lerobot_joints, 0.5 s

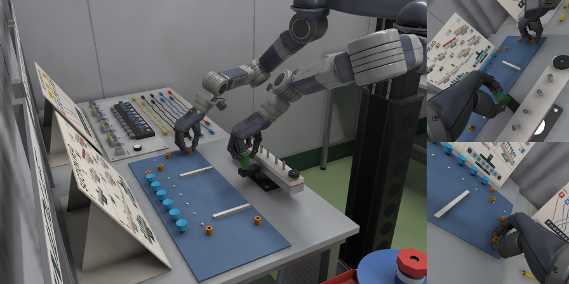R joints 66 48 -89 97 29 -63 32, 524 -254 19, 0 0 -100, 100 0 0, 7, tips 15 34 124, 23 57 125, 6 55 125, -10 40 59, -21 39 54. L joints 20 97 -115 108 47 -53 86, 449 0 92, 0 0 -100, -92 40 0, 21, tips 17 -28 124, 23 -65 125, 6 -64 125, -10 -43 56, -22 -42 51. Torso joints 623. Base. Camera 946 848 625, -38 -81 -45, -90 44 -3
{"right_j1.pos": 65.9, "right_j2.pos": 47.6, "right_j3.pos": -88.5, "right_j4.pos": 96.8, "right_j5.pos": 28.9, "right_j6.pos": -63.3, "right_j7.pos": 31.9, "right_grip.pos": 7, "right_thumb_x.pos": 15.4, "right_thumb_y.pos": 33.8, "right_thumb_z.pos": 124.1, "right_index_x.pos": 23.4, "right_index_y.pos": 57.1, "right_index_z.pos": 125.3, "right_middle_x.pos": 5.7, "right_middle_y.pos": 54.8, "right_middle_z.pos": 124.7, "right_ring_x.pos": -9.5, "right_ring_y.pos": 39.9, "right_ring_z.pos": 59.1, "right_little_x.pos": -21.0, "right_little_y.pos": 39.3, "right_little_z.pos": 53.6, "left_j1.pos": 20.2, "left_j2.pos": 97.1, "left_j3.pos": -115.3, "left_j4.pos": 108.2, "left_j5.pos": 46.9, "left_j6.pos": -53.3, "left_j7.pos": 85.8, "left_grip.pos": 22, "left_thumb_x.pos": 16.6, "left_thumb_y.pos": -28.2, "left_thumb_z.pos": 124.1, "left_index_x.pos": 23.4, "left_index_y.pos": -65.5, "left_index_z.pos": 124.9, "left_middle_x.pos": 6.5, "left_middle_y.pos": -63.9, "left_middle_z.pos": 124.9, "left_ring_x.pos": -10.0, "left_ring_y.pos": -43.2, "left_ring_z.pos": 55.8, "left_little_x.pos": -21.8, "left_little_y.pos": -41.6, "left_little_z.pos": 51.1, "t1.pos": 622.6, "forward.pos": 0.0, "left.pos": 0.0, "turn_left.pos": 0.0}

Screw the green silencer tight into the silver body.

{"right_j1.pos": 65.9, "right_j2.pos": 47.6, "right_j3.pos": -88.5, "right_j4.pos": 96.8, "right_j5.pos": 28.9, "right_j6.pos": -63.3, "right_j7.pos": 31.9, "right_grip.pos": 0, "right_thumb_x.pos": 16.2, "right_thumb_y.pos": 42.1, "right_thumb_z.pos": 121.9, "right_index_x.pos": 23.0, "right_index_y.pos": 52.5, "right_index_z.pos": 123.3, "right_middle_x.pos": 6.3, "right_middle_y.pos": 50.5, "right_middle_z.pos": 122.7, "right_ring_x.pos": -10.5, "right_ring_y.pos": 41.6, "right_ring_z.pos": 56.8, "right_little_x.pos": -20.9, "right_little_y.pos": 40.3, "right_little_z.pos": 52.0, "left_j1.pos": 20.2, "left_j2.pos": 97.1, "left_j3.pos": -115.4, "left_j4.pos": 108.2, "left_j5.pos": 46.9, "left_j6.pos": -53.3, "left_j7.pos": 85.8, "left_grip.pos": 44, "left_thumb_x.pos": 15.6, "left_thumb_y.pos": -18.8, "left_thumb_z.pos": 124.1, "left_index_x.pos": 23.2, "left_index_y.pos": -75.5, "left_index_z.pos": 124.9, "left_middle_x.pos": 6.5, "left_middle_y.pos": -76.4, "left_middle_z.pos": 124.9, "left_ring_x.pos": -9.9, "left_ring_y.pos": -41.0, "left_ring_z.pos": 63.2, "left_little_x.pos": -21.2, "left_little_y.pos": -39.4, "left_little_z.pos": 56.3, "t1.pos": 622.5, "forward.pos": 0.0, "left.pos": 0.0, "turn_left.pos": 0.0}
